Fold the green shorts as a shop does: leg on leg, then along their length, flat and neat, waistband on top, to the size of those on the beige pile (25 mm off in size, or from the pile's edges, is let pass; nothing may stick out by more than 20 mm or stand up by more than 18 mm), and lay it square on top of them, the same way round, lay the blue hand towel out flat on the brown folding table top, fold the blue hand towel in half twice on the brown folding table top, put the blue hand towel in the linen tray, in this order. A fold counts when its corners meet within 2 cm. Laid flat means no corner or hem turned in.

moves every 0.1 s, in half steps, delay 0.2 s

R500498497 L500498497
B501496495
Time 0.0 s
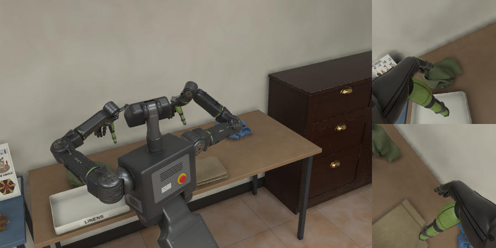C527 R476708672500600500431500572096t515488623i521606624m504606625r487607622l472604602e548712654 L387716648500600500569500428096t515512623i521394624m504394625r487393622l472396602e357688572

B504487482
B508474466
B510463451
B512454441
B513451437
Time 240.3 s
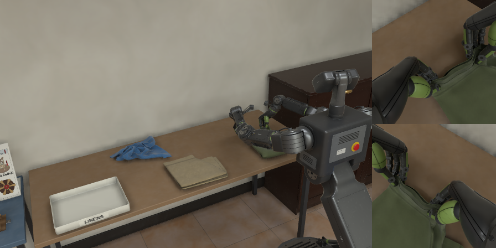C527 R611776753487589455441530575002t515536625i521552626m504553626r488545620l473549610e685731702 L583777742542589479517470406000t516460625i522444627m504445626r488453621l473451609e571728653

hold
hold
L500498497
hold
hold
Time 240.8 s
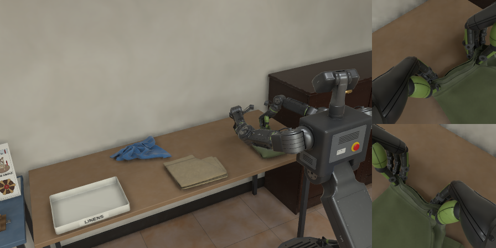C527 R611776753487589455441530575002t515536625i521552626m504553625r488545620l473549610e686732702 L583777742542588479517470406000t516460625i522444627m504445626r488453621l473451609e571728653

hold
R500500500 L501500498
R499504502 L500502500
R496508505 L499506502
R494512508 L497508503
R492514509 L496512505
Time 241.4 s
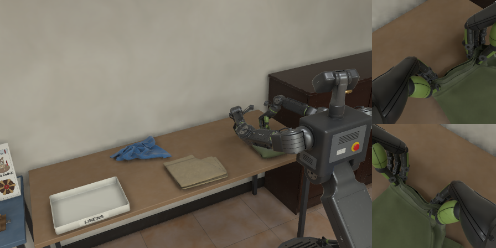C527 R611776753487589455441530575002t515536625i521552626m504553625r488545620l473549610e685731702 L583777742542588479517470406000t516460625i522444627m504445626r488453621l473451609e572728653

R494516511 L495512506
R497514510 L498512506
R499512507 L497512503
R499510504 L499508502
R501508498e439436484 L501504498
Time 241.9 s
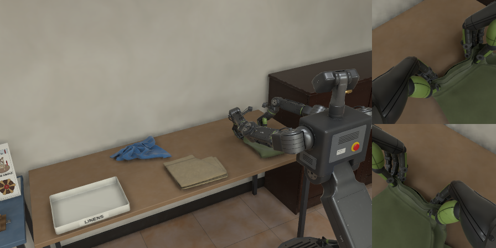C527 R609781757487588455441530575002t515536625i521552626m504553626r488545620l473549610e677726701 L582781745542588479517470406000t516460625i522444627m504445626r488453621l473451609e577724657

R502502494e452446487
R502498491501500498500 L501498493
hold
hold
hold
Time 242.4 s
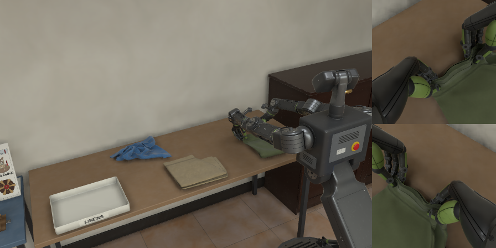C527 R608783758488588455441530575002t515536625i521552626m504553626r488545620l473549610e667716698 L581783746542588479517470406000t516460625i522444627m504445626r488453621l473451609e583720660

hold
Rt504531486i498481492m501492496r500501500l499502500 Lt503469485i497518492m501509495r499499500l499498500
R505496494t502516493i499497498m500501498r499508501l497510501 Lt501486493i498506496m500501497r499492501l498492501
Rt500497499i500509500m500510500r499520503l499516500 Lt500506499i500490500m500491499r500485501l499483501
Rt500490499i500515500m500511499r500517501l500518500 Lt500514499i503489499m500489499r499480501l500482500
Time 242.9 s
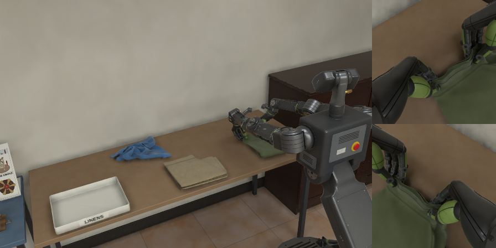C527 R608783758488589455441530575002t515536625i521552626m504554626r488545620l472550610e668716698 L581783746542588479517470406000t515460625i519443627m504445626r487452621l472450609e583720660

Rt500488500i500515499m500512500r501509500l501511499 Lt499516500i501490499m501489500r501487500
Ri500512497m500507500r500507499l501506499 Ll501494499
Rt500497501i500503499m500503501 Lt500504501i500499500m500498501r501499499
Ri500499500 Li500501500
Rt500501500 Lt500499500
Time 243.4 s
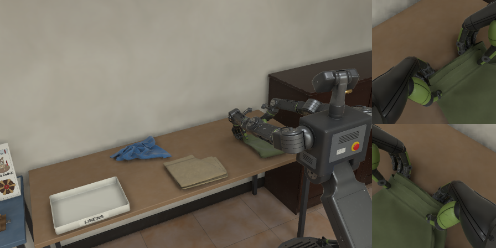C527 R609783758488589455441530575028t515525624i521569625m504568625r488565621l472569609e667716698 L581783746542588479517470406029t515475624i521431625m504432625r488432622l472431609e583720660

Lt500499500
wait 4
R501498498503500503500 L501496498504500501500
R499498504506500502500e521528506 L499496504506500502500
R498494509509500505500 L496496505509500505500
R497492513511500506500e513514503 L497494507511500506500e483516489
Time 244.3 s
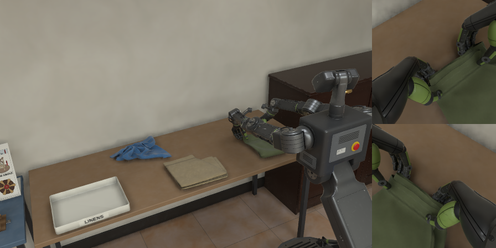C527 R608783758487589456441529575027t515526624i521568625m504568626r487568621l472570609e668716698 L581783746541589480517471406027t515474625i521432625m504432626r488433622l472430609e583720660

R493488515515500507500 L491492511513500506500
R493490512515500507500 L493488515516500505500
R494488513515500507500 L492486519518500507500
R495482516516500508500e515506504 L489482520516500508500
R495474516516500508500 L492472516516500508500
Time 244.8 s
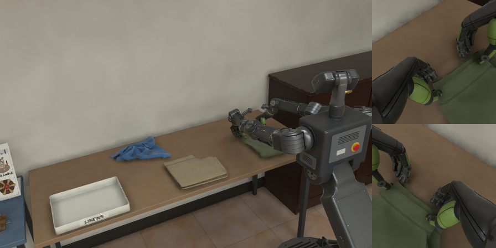C527 R606782763483592466440518578027t515526624i521568625m504568626r487568621l472570609e673722700 L579782751537592490518482403027t515474625i521432625m504432626r488432622l472430609e579723658

R497466510515500507500 L496464512516498508500
R500458500513502506500 L498460496513498506500
R504450488513500506500 L503450487512500504500
R510442478511500506500 L509442476510500503500
R510436469509500505500 L515432469510500503500e445504463
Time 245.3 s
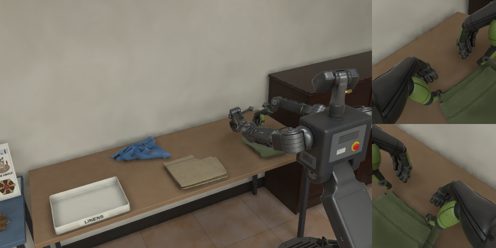C527 R604776768477595478439504579027t515526624i521568625m504568626r487568621l472570609e681727702 L576777756531595503519497402027t515474625i521432625m504432626r488432622l472430609e573726654

R512432463509500505500 L519430461510502503500
R515432463509498505500 L518432458507502503500
R514440467507498503500 L516442464506500502500
R511456473503500503500 L514456473504500501500
R507476485 L510476485
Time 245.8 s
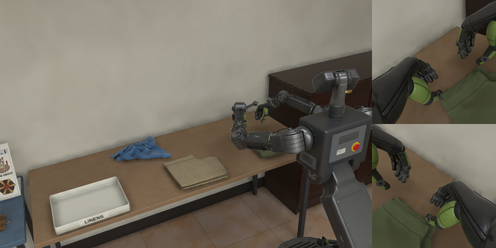C527 R607758761473596489439492579027t515526624i521568625m504568626r487568621l472570609e697732704 L579758748526596513519508402027t515474625i521432625m504432626r488432622l472430609e558728643

hold
hold
hold
L503496497502500501500
R509496489501500498500t500488500i500512500m500512500r500511500l501510500 L506496489t500511500i500489501m500489500r500489500l501489500
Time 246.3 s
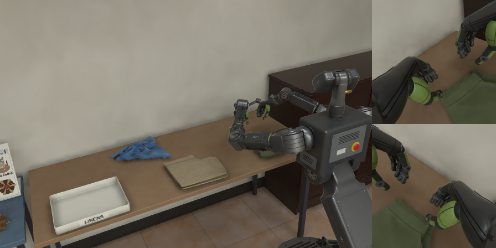C527 R608753758472595491440490579027t515526624i521568625m504568626r487568621l472570609e700732705 L581753745526595515519510402027t515474625i521432625m504432626r488432622l472430609e556727641

R522494476503498497500t500481500i500519500m500515500r500516501l500517501 L515500476497502503500t500519500i500481500m500486500r500485501l500483500
R539498465502498494500m500515500l501515500 L524500458496504505500m500485500l501485500
R553502453502498494500m500510500r500510500 L533502444497504507500m500490499r500489500
R563506445503496493500l500504499 L537506435495502509500
R566508441503496490500l499503500 L541510430495502509500l500498500
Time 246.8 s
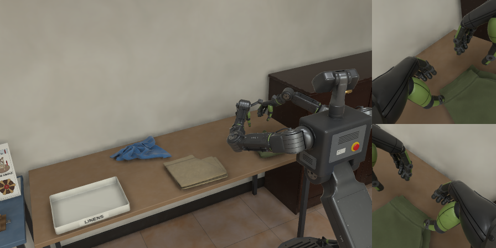C527 R613753754474596492439490578058t515510624i521584626m504582626r487582622l472586610e705734705 L584753740524596513517509402057t515490625i521416626m504419626r488419622l472414610e554729639

R565510442502496488500 L540512432495504509500m500499500e483506476
R562512440502496488500 L536514437494506511500
R558512441503496490500 L532512441492504509500
R555512445503496490500 L534514442494504508500
R550514448502496488500 L533516444495504509500
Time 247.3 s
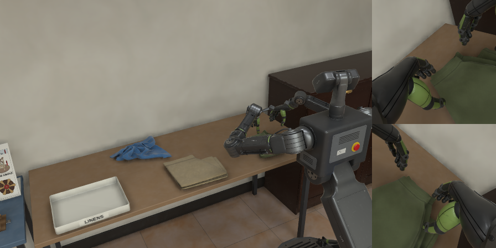C527 R630755738483598495436493576065t515507624i521586625m504587626r487587622l472589609e723738701 L594756722515598509514507401065t515493625i521413625m504414625r488413622l473411609e549731631

R544518448503494487500e540494489 L529520446494504511500
R538522451504494488500 L525522451494504511500
R529524454503496490500 L525524453492504509500
R525526456502496488500 L524524455494504508500
R523528456502498491500 L520526457495504509500
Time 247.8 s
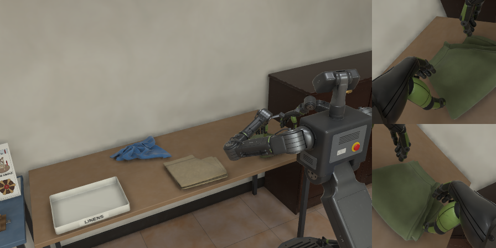C527 R644760724493600498432496573065t515507624i521586625m504587626r487587622l472589609e736738697 L602761707506600504510504401065t515493625i521413625m504413625r488413622l473411609e548734628

R517538457502498494500 L517538457
R512552460 L519552461
R507560469 L514558470e504524480
R503558484 L506558487
R501550496 L501550496
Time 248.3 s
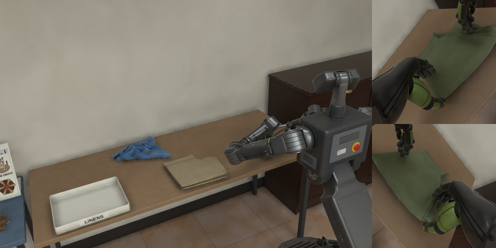C527 R649771713499600500430500572065t515507624i521586625m504587626r487587622l472589609e741742692 L607772696500600501507500400065t515493625i521413625m504413625r488413622l473411609e549739625

R500542497 L500540497499500502500
R501528498 L500526497
L501510498
hold
hold
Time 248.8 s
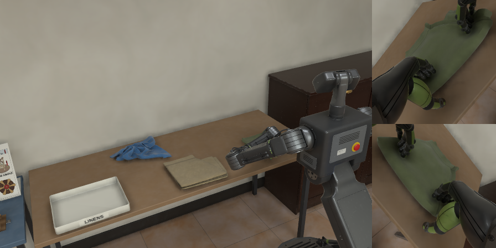C527 R650784711500600500430500572065t515507624i521586625m504587626r487587622l472589609e743747687 L608784694500600500507500400065t515493625i521413625m504413625r488413622l473411609e550744621

Rm500500499
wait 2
R498498499 L501498496
Lm500499501
hold
L500498497
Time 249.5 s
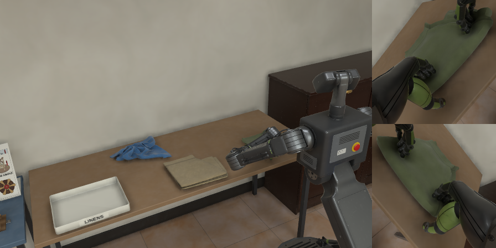C527 R650784711500600500430500572065t515507624i521586625m504587625r487587622l472589609e743747687 L608784694500600500507500400065t515493625i521413625m504413625r488413622l473411609e550744621

hold
R500498497 L501498496m501500500
R504500488 L504498488m501500499
R510502478 L509500476501500498500
R515502466502500501500 L513500464503500500500
R517500460503500503500m500500501 L516500459504500501500
R518502458503500503500 L518500458m499501500
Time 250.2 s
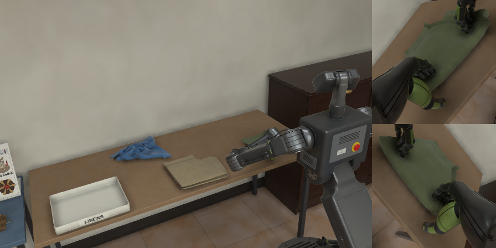C527 R651785709499600500430500572065t515507624i521587625m504587625r487587622l472589609e745747686 L609784691500600500507500400066t515493625i521413625m505412625r488412622l473411609e550745620

R518504458503500503500 L518502458504500501500
R519506461509500508500m500499500 L518506458513500500500e497514475
R519506461516500515500e545496464 L518508458522500502500
R517508463520500519500 L517510460526500503500i500501501
R516510464522500520500i501500500m501498500 L513514464530500501500
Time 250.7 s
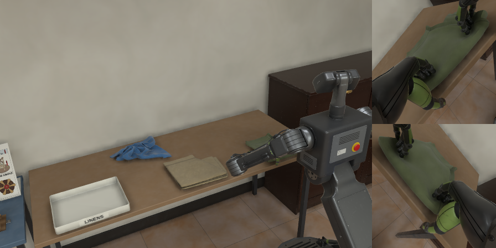C527 R656786698494600507431491571065t515507624i521587625m504588626r487587622l472589609e752748680 L614785680499600509508509401066t515493625i521413625m504413625r488412622l473411609e550749614

R513510472521500522500 L510514472532500502500
R509510476521500522500 L508514478532500502500i500502500
R507510482524500522500m500499499 L507514482532502502500
R507510485524500522500i500499500 L507514485530502504500
R504512488522500520500 L507512488530500504500
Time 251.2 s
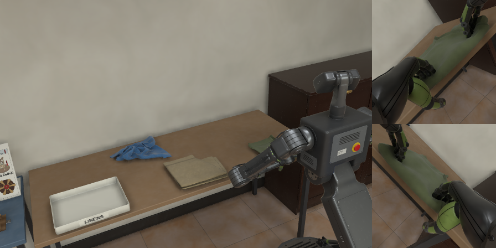C527 R659788691474593526435463567065t515507624i522587625m505587626r487587622l472589609e764747667 L617788673497593537507537408066t515493625i521413626m504413625r488412622l473411609e550755600

R503512493522500520500 L505512491530500501500m501501501e510512469
R502512494522500523500i499500500 L502514494530500501500
R501512496524500522500m500501501e504512460 L501514496532500502500
R501510496520500519500 L503514497529500503500m500501500
R500508497517500517500 L501512498524500502500
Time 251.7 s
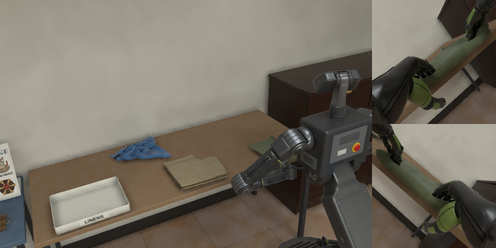C527 R659791689456578545446437556065t515507624i521587625m504586625r487587622l472589609e768750653 L619791671495578562506562422065t515493625i521413626m505413626r488412622l473411609e553759590

R500508500514500514500 L500510500520500501500i501502500
R497504500511500512500 L502508501514500501500i501502499
R497502500 L499506502509500502500
R499500502502500501500 L499502502m499501499
Li500501500
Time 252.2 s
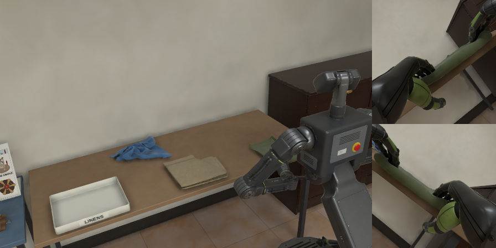C527 R659792689447565555455424546065t515507624i521587625m504587626r487587622l472589609e767753648 L619793671495564576505576436065t515493625i521414625m504413626r488412622l473411609e556762587

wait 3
R499500502
hold
Li500501501
hold
hold
Li500502500m501500501
R496496502 L497496500
R493490499 L496488502
R490484500 L492482504m500501500
R486480501 L489480507
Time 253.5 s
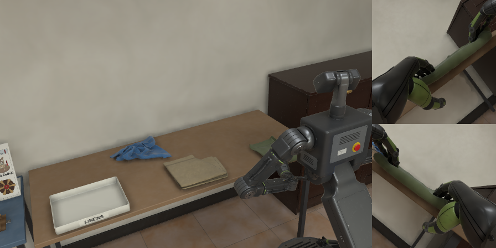C527 R659792689447564555455424546065t515507624i521587625m504587626r487587622l472589609e767753648 L619792671494564577504577436065t515493625i521413626m504413626r488412622l473411609e556762586

R484482510 L488482511498500499500i500499500
R485490521498500499500 L486492520496500499500
R488504524495500496500 L488504524496500499500e492494516
R490516518 L492514519496500499500
R495520509 L497520507
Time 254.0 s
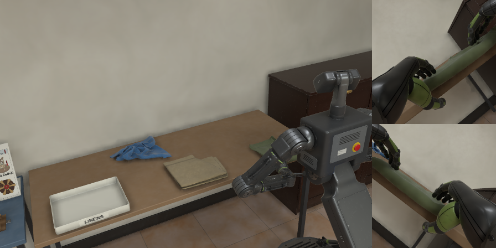C527 R655789691447565554455424547065t515507624i521587625m504587626r487587622l472589609e766755649 L617789674495565576505576435065t515493625i521414626m504414626r488412622l473411609e554760587

R500518500502500501500 L498518499502500501500
R503514490505500504500 L503514490507500501500
R506508479506500505500 L508506481507500501500
R509504474505500504500 L510502478507500501500
R509500476505500504500 L510500478506500499500
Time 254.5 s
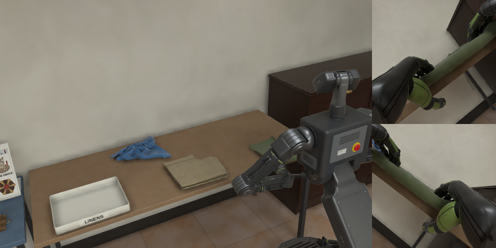C527 R655793693447565555455424547065t515507624i521587625m504587626r487587622l472589609e764757648 L616793675494565576505576435065t515493625i521413626m504413626r488412622l473411609e554760588

R507498482i501499500m499499499 L508500484503500500500
Lm499500499
hold
hold
hold
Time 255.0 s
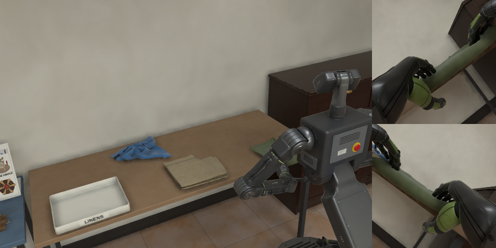C527 R657793687445561557457421544065t515507624i521587625m504587625r487587622l472589609e765756646 L618793671494562578504579438065t515493625i521413626m504413625r488412622l473411609e556761586

hold
L497500503m501500501
hold
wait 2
R499494502505500504500t500505500i500495500m501495500r500495500l500497500 L499496502507500501500t500496500i500505500m500505500r500504500l500504500
R497490503508500509500l500497500 L497492503514500501500
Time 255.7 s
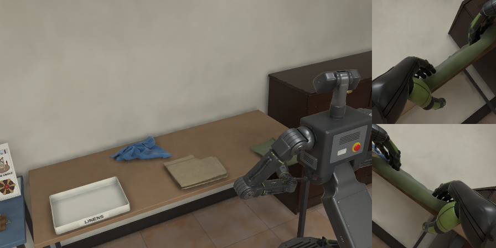C527 R656793688445561557457421544065t515507624i522587625m503587625r487587622l472589609e765756646 L618793671494562578504579438066t515493625i521413626m504413626r488412622l473411609e555761586

R495488503511500512500t500505500i499495500r500495500l500498499 L498490506516500500500t500496500m500505500r500504500l500503500
R492488504511500512500i499498500m500500501r500494500l500497499 L498490506514500501500t500496500i500504500m500504500r500505500l500503500
R492488504512500510500t501513499i500493500m500497500l499497498 L498488506514500501500
R495490503511500509500t500505500i500497500m500499500r500495500l499498498 L499490504514500501500i500502500r500507500l500506500
R496494502505500507500t501515498i500491499m500494499r500496500l499497499 Lt500489499i500506499m500504499r500506500l500506500
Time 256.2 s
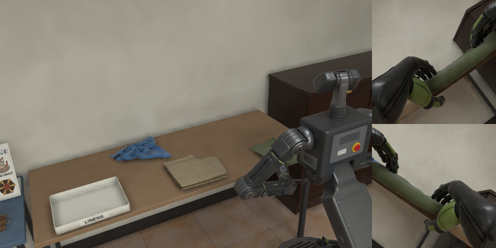C527 R655790688440551562464414537054t515513624i521581625m504583625r487580622l473581611e764757646 L617791672494552585504586448054t515488625i521419626m504419626r488418622l473417610e556762586

Rt500495500i500502500m500499500r500502500l500503500 L500498500503500500500t500497500i500502500m500502500r500505500l500505500
Lt500501500i500499500m499500500r500497500l500497500
Rl500503500
Lm500499500
hold
